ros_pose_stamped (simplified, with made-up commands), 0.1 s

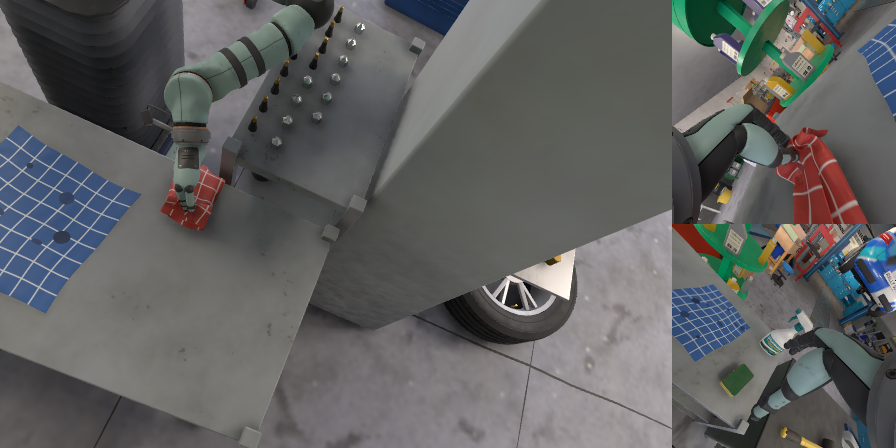R 404 23 1200, 0 0 -100, 100 0 0, 81, tips 13 -10 103, 18 89 104, 3 90 105. L 473 492 936, 34 23 -91, -83 -38 -41, 0, tips 11 -28 105, 15 -41 105, 4 -40 106. Camera 775 655 1765, -43 11 -90, -33 90 27
right_pose: {position: {x: 0.4040, y: 0.0235, z: 1.1998}, orientation: {x: -0.707, y: -0.707, z: 0.002, w: 0.000}}
right_gripper: {position: 0.0806}
right_thumb: {thumb_x: 0.0126, thumb_y: -0.0103, thumb_z: 0.1033}
right_index: {index_x: 0.0178, index_y: 0.0890, index_z: 0.1043}
right_middle: {middle_x: 0.0034, middle_y: 0.0896, middle_z: 0.1053}
left_pose: {position: {x: 0.4734, y: 0.4920, z: 0.9364}, orientation: {x: -0.826, y: 0.523, z: -0.085, w: 0.195}}
left_gripper: {position: 0.0002}
left_thumb: {thumb_x: 0.0110, thumb_y: -0.0275, thumb_z: 0.1054}
left_index: {index_x: 0.0152, index_y: -0.0406, index_z: 0.1048}
left_middle: {middle_x: 0.0043, middle_y: -0.0400, middle_z: 0.1059}

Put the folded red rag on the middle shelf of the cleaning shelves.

right_pose: {position: {x: 0.4042, y: 0.0231, z: 1.1998}, orientation: {x: -0.707, y: -0.707, z: 0.002, w: 0.001}}
left_pose: {position: {x: 0.5112, y: 0.5017, z: 0.9339}, orientation: {x: -0.816, y: 0.539, z: -0.082, w: 0.193}}
left_gripper: {position: 0.0000}
left_thumb: {thumb_x: 0.0139, thumb_y: -0.0465, thumb_z: 0.0992}
left_index: {index_x: 0.0163, index_y: -0.0311, index_z: 0.1011}
left_middle: {middle_x: 0.0043, middle_y: -0.0340, middle_z: 0.1025}
